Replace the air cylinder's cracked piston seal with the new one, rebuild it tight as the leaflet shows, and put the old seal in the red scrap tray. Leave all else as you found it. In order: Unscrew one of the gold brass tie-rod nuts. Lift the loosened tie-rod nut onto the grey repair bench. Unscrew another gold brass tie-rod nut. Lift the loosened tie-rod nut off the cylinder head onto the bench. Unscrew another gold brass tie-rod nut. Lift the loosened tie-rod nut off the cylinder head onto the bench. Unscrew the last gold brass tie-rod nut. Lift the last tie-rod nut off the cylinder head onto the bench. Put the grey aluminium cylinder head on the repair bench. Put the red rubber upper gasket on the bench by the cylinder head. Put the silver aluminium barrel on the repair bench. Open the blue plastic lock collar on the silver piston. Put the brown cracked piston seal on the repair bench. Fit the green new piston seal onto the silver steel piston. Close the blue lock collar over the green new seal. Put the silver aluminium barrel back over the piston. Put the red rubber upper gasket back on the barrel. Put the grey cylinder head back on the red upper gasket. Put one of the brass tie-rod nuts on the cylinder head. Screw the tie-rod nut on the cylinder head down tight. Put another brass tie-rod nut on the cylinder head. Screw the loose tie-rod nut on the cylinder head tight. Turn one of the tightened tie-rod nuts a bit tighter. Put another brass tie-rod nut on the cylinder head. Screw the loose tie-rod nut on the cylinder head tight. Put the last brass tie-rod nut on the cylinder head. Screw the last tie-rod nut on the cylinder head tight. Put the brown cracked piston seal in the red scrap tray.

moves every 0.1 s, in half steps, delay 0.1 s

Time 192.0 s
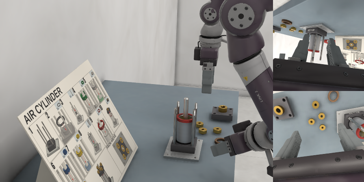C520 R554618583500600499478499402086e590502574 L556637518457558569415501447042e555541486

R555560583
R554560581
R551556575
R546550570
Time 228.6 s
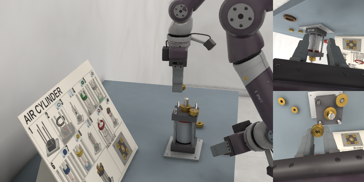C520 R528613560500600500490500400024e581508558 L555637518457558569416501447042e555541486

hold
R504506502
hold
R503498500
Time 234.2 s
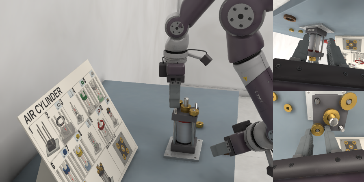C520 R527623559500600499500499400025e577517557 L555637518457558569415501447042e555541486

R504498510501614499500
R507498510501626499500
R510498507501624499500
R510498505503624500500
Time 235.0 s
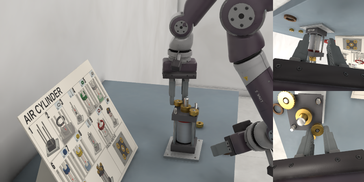C520 R530623562499600499401499512025e578516559 L556637518457558569415501447042e555541486

R500498497501526499500
R497500500500438500500
R496500501500390500500
R494498500500380500500
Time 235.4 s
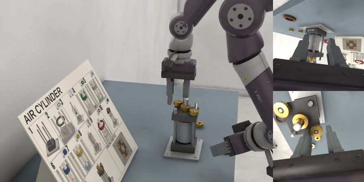C520 R529623562499600500401499512035e578515559 L555637518457558569415501447042e555541486

R494498497499380499500
R493498495497380500500
R495498494499380501500
R496498493499380501500
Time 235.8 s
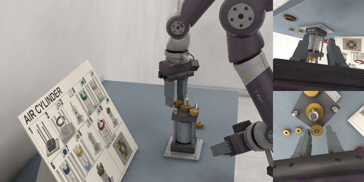C520 R528623561500600499420500440035e577517559 L556637518457558569415501447042e555541486

R497498491500380500500
R500498492500388500500
R502498493500428503500
hold
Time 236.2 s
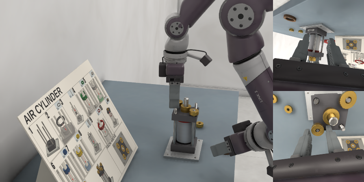C520 R527623560500600500492500400035e577518557 L555637518457558569415501447042e555541486

R503498500500496500500
hold
hold
R501498504500548500465
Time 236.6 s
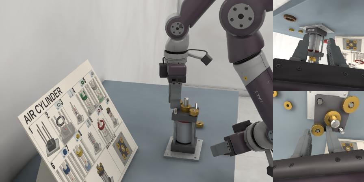C520 R527623559500600500504500400035e577518557 L555637518457558569415501447042e555541486

R504498507500596500500
R507498510500620500500
R508498509501620499500
R510498507501620499500
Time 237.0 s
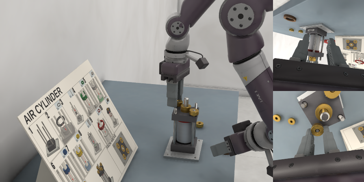C520 R527623561500600499443499418024e577517558 L555637518457558569415501447042e555541486

R511498506501622499500
R511498503501620499500
R511498500501622499500
R511498498501618499500
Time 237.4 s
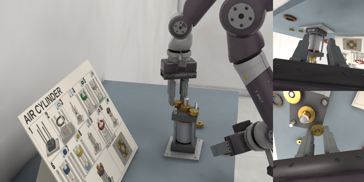C520 R529623562499600499400499491024e578516559 L556637518457558569415501447042e555541486

R510498496501602499510
R500498497501522499500
R494498500500434500500
R493498501499386499500
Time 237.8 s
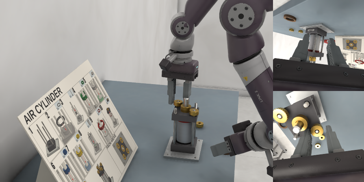C520 R530623562499600500405499531034e578515559 L555637518457558569415501447042e555541486

R494498500499378499500
R494498497499378501500
R493498495499376501500
R493498493500376500500
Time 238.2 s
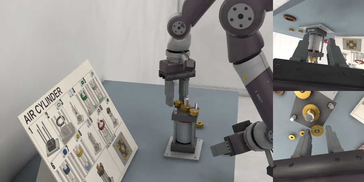C520 R528623562500600500415499447034e578517559 L555637518457558569415501447042e555541486

R495498491500376500500
R499498490499376501500
R500498492499392501466
R503498497500474500500
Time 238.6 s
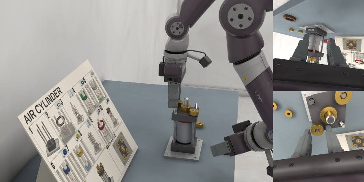C520 R527623560500600500477500403034e577517558 L555637518457558569415501447042e555541486

R504498507500564500500
R507498510500616500500
R507498510501624499500
R510498507501626499500
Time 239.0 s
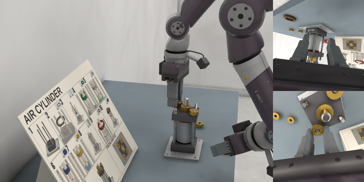C520 R527623561499600500447499415025e577517558 L555637518457558569415501447042e555541486

R511498506501626499500
R511498503501624499500
R511498500501624499500
R511498498501624499500
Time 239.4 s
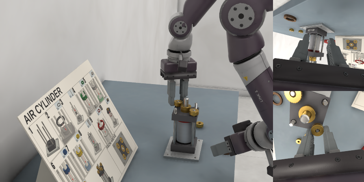C520 R529623562499600500401499489025e578516559 L556637518457558569415501447042e555541486

R510498496501608499510
R501498499501524499500
R494498500499434499500
R492498500499386499500
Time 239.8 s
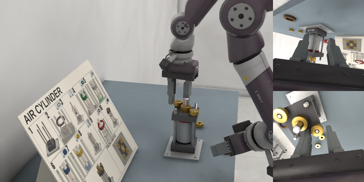C520 R530623562499600500408499539035e578515559 L556637518457558569415501447042e555541486

R494498500500376500500
R494498497499376501500
R493498495499376501500
R495498494499378501500
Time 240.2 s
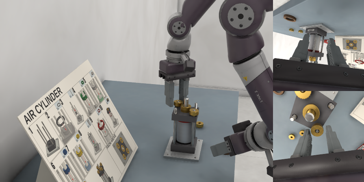C520 R528623562500600500416500446035e578517559 L556637518457558569415501447042e555541486

R496500493500378500500
R499498490500376500500
R500498492500392500465
R501498499500476500500
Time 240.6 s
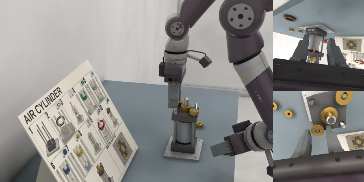C520 R527623560500600500488500401035e577518558 L555637518457558569415501447042e555541486

R503498506500566500500
R505498509500614500500
R507498510500624500500
R510498507501624499500
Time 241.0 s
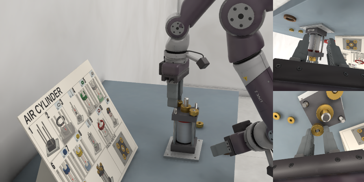C520 R527623561500600500446500416025e577517558 L556637518457558569415501447042e555541486

R511498506501624499500
R511498503501624499500
R511498500501622499500
R511498498501624499500
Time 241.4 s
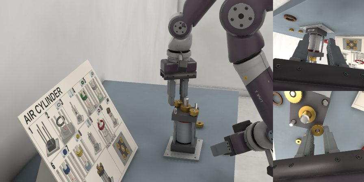C520 R529623562499600499401499490025e578516559 L556637518457558569415501447042e555541486

R509498497501606499510
R501498499501526499500
R497500500500438500500
R494498500500390500500
